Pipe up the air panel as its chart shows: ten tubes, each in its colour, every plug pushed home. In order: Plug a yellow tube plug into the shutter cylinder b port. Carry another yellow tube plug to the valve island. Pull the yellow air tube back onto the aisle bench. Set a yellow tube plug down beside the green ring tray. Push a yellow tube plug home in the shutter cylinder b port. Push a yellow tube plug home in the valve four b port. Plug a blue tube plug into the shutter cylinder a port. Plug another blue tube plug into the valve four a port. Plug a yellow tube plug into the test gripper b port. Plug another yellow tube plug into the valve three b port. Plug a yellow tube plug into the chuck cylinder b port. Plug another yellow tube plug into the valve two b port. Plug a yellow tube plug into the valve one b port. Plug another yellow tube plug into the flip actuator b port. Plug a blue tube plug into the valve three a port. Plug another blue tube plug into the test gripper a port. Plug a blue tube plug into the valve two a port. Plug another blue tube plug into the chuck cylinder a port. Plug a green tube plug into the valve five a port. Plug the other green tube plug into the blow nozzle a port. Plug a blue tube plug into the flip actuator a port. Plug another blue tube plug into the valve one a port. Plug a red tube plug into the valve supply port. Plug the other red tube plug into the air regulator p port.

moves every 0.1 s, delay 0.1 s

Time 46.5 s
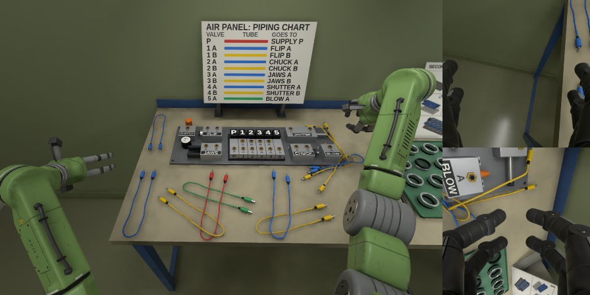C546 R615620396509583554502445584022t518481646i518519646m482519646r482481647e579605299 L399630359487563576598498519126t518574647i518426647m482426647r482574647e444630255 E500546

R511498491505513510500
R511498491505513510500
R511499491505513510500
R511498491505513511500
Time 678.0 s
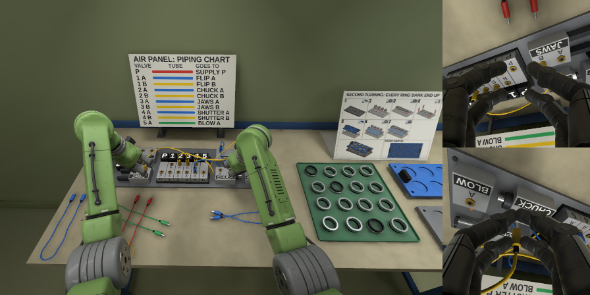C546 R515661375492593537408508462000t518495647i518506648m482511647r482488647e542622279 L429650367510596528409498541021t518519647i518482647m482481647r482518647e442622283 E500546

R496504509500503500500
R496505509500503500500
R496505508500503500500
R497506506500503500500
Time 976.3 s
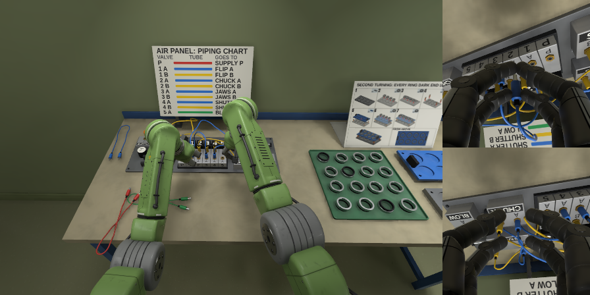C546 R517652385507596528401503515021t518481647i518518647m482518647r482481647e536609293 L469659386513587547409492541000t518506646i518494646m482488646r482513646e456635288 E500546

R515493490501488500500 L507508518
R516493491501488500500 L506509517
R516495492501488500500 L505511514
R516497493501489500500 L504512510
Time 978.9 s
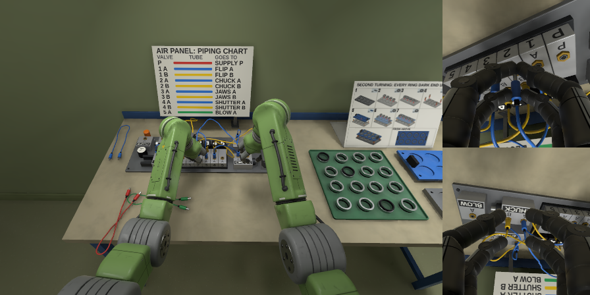C546 R529648379497595532401502484021t518481647i518518647m482518647r482481647e544613286 L472669397511590541410492542000t518506646i518494646m482488646r482513646e459629297 E500546

L499504498
L500504498
L501504499
L501504499
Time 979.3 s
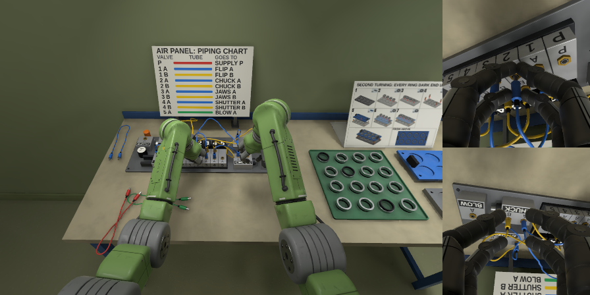C546 R529648379497595532401502484021t518481647i518518647m482518647r482481647e544613286 L472670397511590542410492542000t518506646i518494646m482489646r482513646e458630297 E500546

L500503499499500500500
hold
L500501499
hold
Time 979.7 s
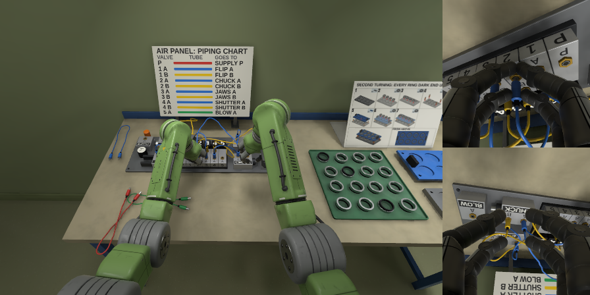C546 R529648379497595532401502484021t518481647i518518647m482518647r482481647e544613286 L472671397511590541410492542000t518506646i518494646m482489646r482513646e458630297 E500546

hold
hold
L500500498t500497499
Lt500500499i500502498m500505498r500495498
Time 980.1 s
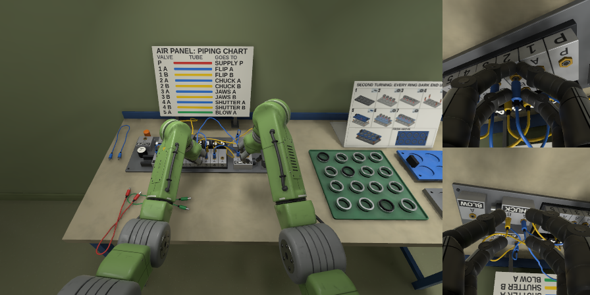C546 R529648379497595532401502484021t518481647i518518647m482518647r482481647e544613286 L472671397511590541410492542000t518506646i518494646m482489646r482513646e458630297 E500546

Lt500506500i500495500m500499499r500500499
Lt500509501i500491501m500496500r500503500
Lt500508501i500491501m500496500
Lm500496501r500503501
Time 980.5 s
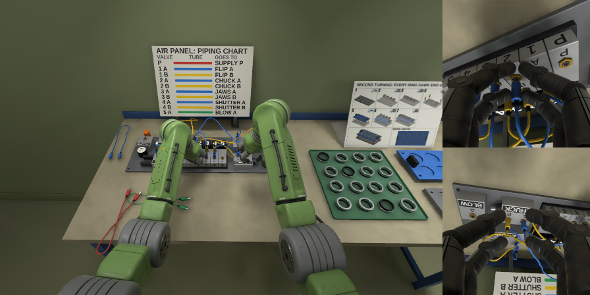C546 R529648379497595532401502484021t518481647i518518647m482518647r482481647e544613286 L472671397511591541410492542006t518511646i518490646m482487646r482514646e458630297 E500546

Lm500498500r500501500
hold
hold
hold
L500496500496500501500
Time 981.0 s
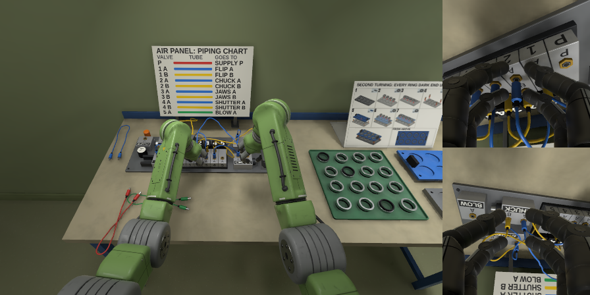C546 R529648379497595532401502484021t518481647i518518647m482518647r482481647e544613286 L472671397511591541410492542016t518516647i518484646m482484646r482516646e458630297 E500546

L499493500492501502500
L499490500490501502500
L499491500490501502500
L500491500490501502500
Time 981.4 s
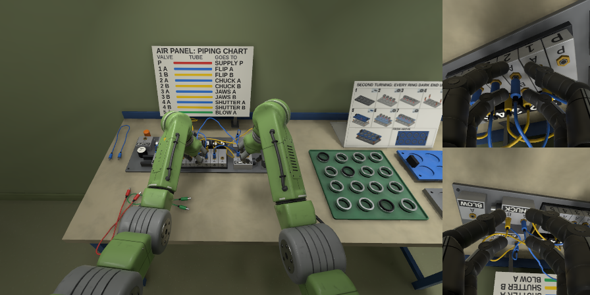C546 R529648379497595532401502484021t518481647i518518647m482518647r482481647e544613286 L472669397510595531410495544016t518516647i518484646m482484646r482516646e459625302 E500546

L500492500490501502500
hold
L500497499497500500500
L500499498
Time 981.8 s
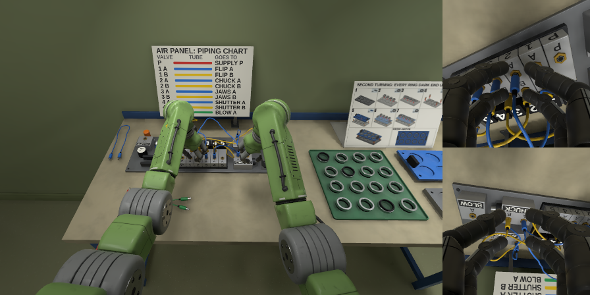C546 R529648379497595532401502484021t518481647i518518647m482518647r482481647e544613286 L472666397508598519411498545016t518516647i518484646m482484646r482516646e460616309 E500546

hold
hold
hold
Lt500495500i500504500m500504500r500496500
hold
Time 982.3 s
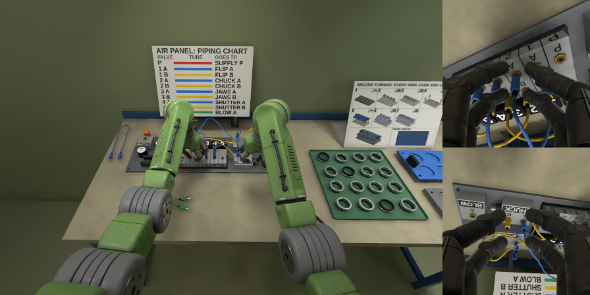C546 R529648379497595532401502484021t518481647i518518647m482518647r482481647e544613286 L472666397508598519411499545016t518516647i518484646m482484646r482516646e460615310 E500546

Lt500495500i500504500m500504500r500496500
Lt500495500i500505500m500504500r500496500
Lt500495500m500504500r500496500
Lt500495500i500505500m500504500r500496500
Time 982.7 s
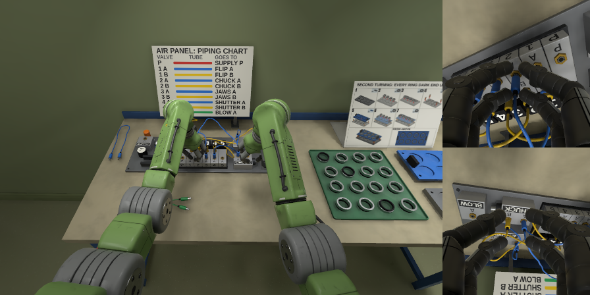C546 R529648379497595532401502484021t518481647i518518647m482518647r482481647e544613286 L472666397508598519411499545003t518509647i518489646m482489646r482511646e460615310 E500546

Lt500496500i500505500m500499500r500498500
Li500505500m500499500r500501500
L500501498t500494497i500508496m500510496r500490496
L500503498t500485492i500521488m500523489r500478489
L500504498t500477485i500532478m500534479r500467479
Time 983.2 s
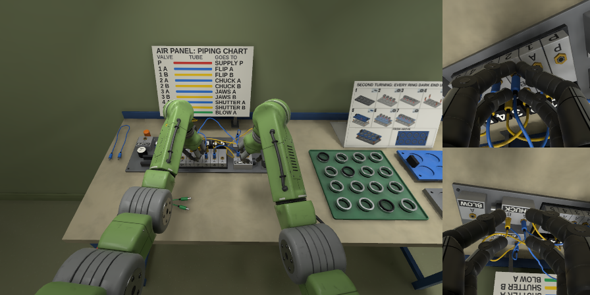C546 R529648379497595532401502484021t518481647i518518647m482518647r482481647e544613286 L472666397508598519411499545000t518505647i518493647m482489646r482509646e460615310 E500546

L500506497t500475484i500535476m500536477r500464476
L500507497m500536477
L500509497
L500510497
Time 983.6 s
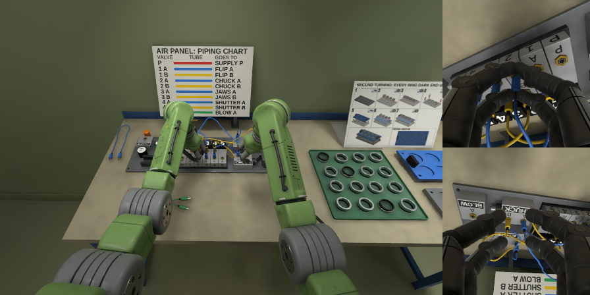C546 R529647379497595532401502484021t518481647i518518647m482518647r482481647e544613286 L472667397508598520411498545000t518503646i518494646m482492645r482508646e460616310 E500546

L500512497
L500513497m500535477
L500512497
L500513496
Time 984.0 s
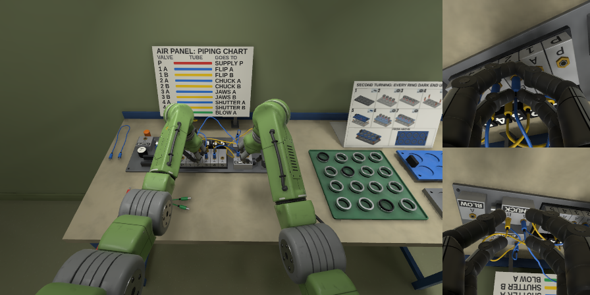C546 R529648379497595532401502484021t518481647i518518647m482518647r482481647e544613287 L472669398509597521411498545000t518503646i518494646m482492645r482508646e460617310 E500546

hold
hold
L500510496
L500508497
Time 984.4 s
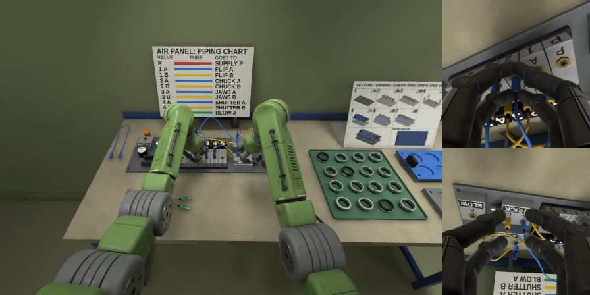C545 R529647380497595532401502484021t518481647i518518647m482518647r482481647e544613287 L472669398509597522411498545000t518503646i518494646m482492645r482508646e460617310 E500546

L500506497
L500504497
L500502497
L500500498
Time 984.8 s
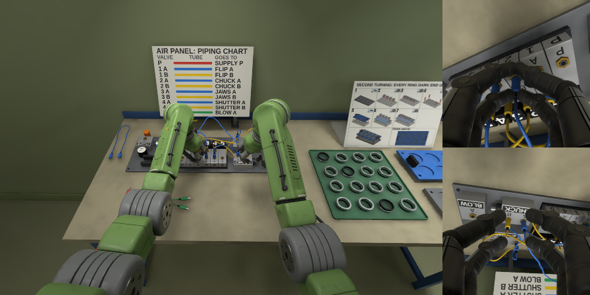C546 R529648379497595532401502484021t518481647i518518647m482518647r482481647e544613287 L472668397509597521411498545000t518503646i518494646m482492645r482508646e460617309 E500546

L500498498
L500497498
L500497498
hold
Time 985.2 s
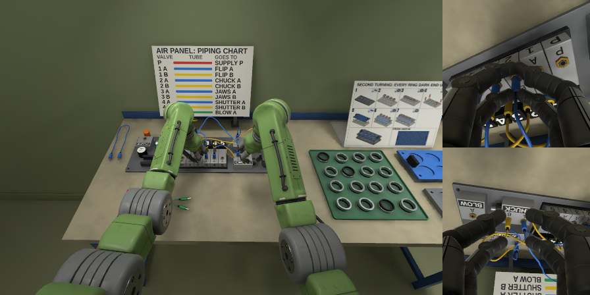C546 R529648379497595532401502484021t518481647i518518647m482518647r482481647e544613286 L472668397508598519411499545000t518503646i518494646m482492646r482508646e460616309 E500546

hold
L500498498
L500499498i500534477r500465477
Lt500484490i500525485m500526485r500474485
Lt500501498i500505496m500507496r500493496
Lt500513501i500490501m500492501r500508501
Lt500513501i500488501m500490501r500510501
Lm500490501r500510501
